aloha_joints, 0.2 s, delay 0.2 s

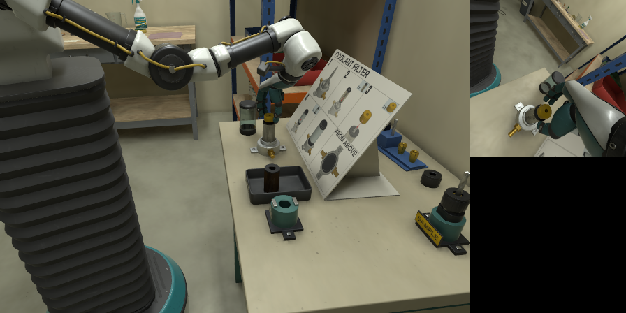R joints 50 10 54 45 -108 -89, 562 -227 120, 0 0 -100, -7 100 0, 44, tips 15 18 124, 24 76 126, 7 76 125, -10 40 66, -21 39 60. Torso joints 461. Base. Camera 109 -951 491, 36 78 -52, 90 -43 -2
[0.871, 0.183, 0.951, 0.788, -1.877, -1.559, 0.46, 0.015, 0.018, 0.124, 0.024, 0.076, 0.126, 0.007, 0.076, 0.125, -0.010, 0.040, 0.066, -0.021, 0.039, 0.060, 0.461, 0.000, 0.000, 0.000]

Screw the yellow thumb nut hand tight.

[0.803, 0.197, 1.072, 0.812, -1.831, -1.407, 0.19, 0.015, 0.030, 0.124, 0.024, 0.061, 0.126, 0.007, 0.063, 0.125, -0.010, 0.040, 0.066, -0.021, 0.039, 0.060, 0.461, 0.000, 0.000, 0.000]
